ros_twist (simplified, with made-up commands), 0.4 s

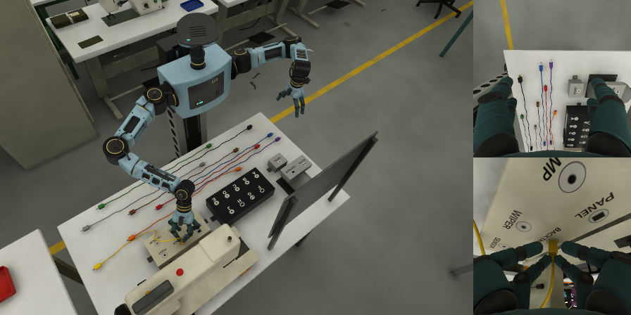R 549 -430 92, 38 -38 -85, 71 70 0, 21, tips 19 -19 109, 19 19 109, -19 10 132, -19 -8 132. L 371 309 276, 0 0 -100, 100 0 0, 112, tips 19 66 131, 19 -66 131, -19 -66 131, -19 66 131. Base. Camera 969 -558 1306, -41 38 -83, 61 79 6

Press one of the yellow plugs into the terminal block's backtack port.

right_twist: {linear: {x: 0.001, y: -0.001, z: 0.000}, angular: {x: 0.00, y: 0.00, z: 0.00}}
right_gripper: {position: 0.021}
right_thumb: {thumb_x: 0.000, thumb_y: 0.000, thumb_z: 0.000}
right_index: {index_x: 0.000, index_y: 0.000, index_z: 0.000}
right_middle: {middle_x: 0.000, middle_y: 0.033, middle_z: 0.000}
right_ring: {ring_x: 0.000, ring_y: -0.034, ring_z: 0.003}
left_twist: {linear: {x: 0.000, y: 0.000, z: 0.000}, angular: {x: 0.00, y: 0.00, z: 0.00}}
left_gripper: {position: 0.112}
left_thumb: {thumb_x: 0.000, thumb_y: 0.000, thumb_z: 0.000}
left_index: {index_x: 0.000, index_y: 0.000, index_z: 0.000}
left_middle: {middle_x: 0.000, middle_y: 0.000, middle_z: 0.000}
left_ring: {ring_x: 0.000, ring_y: 0.000, ring_z: 0.000}
cmd_vel: {linear: {x: 0.000, y: 0.000}, angular: {z: 0.000}}
